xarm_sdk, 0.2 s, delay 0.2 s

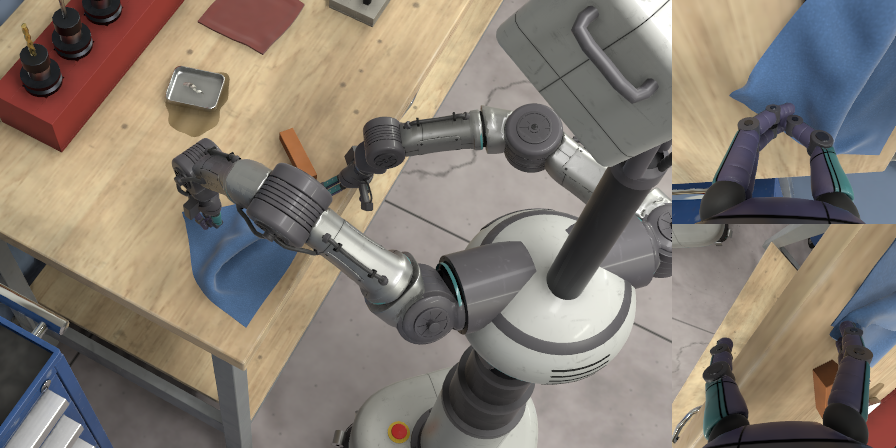R 309 203 894, 5 36 -93, -1 93 36, 83, tips 0 -50 96, 8 50 97, -8 49 97. L 298 422 940, 1 0 -100, -83 -55 0, 0, tips 0 -2 94, 8 3 95, -8 2 95. Camera -440 510 2334, 43 -18 -88, -29 -96 5
right.set_servo_cartesian([308.7, 202.6, 894.3, 158.9, 2.8, 179.7])
right.set_gripper_position(850)
right.move_thumb(0.0, -49.9, 96.1)
right.move_index(7.6, 49.8, 96.7)
right.move_middle(-7.6, 49.1, 96.8)
left.set_servo_cartesian([298.0, 421.8, 940.5, -179.8, -0.4, -56.4])
left.set_gripper_position(0)
left.move_thumb(0.0, -2.4, 94.0)
left.move_index(7.6, 3.1, 95.1)
left.move_middle(-7.6, 1.9, 95.3)

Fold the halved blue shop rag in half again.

right.set_servo_cartesian([308.7, 204.9, 896.8, 159.1, 2.8, 179.7])
right.move_thumb(0.0, -49.8, 96.1)
right.move_index(7.6, 44.7, 98.3)
right.move_middle(-7.6, 49.0, 96.9)
left.set_servo_cartesian([298.3, 422.0, 941.1, -179.8, -0.4, -55.4])
left.move_thumb(0.0, 4.1, 95.4)
left.move_index(7.6, -3.5, 97.6)
left.move_middle(-7.6, -4.3, 97.4)
